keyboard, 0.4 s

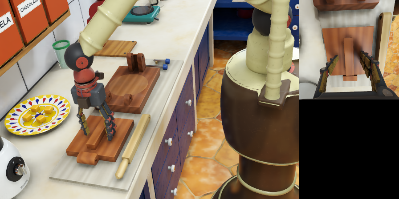R -254 743 899, 0 100 0, 96 0 -29, 77. Camera 800, -7 58 81, 99 11 0

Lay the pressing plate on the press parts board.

> z55
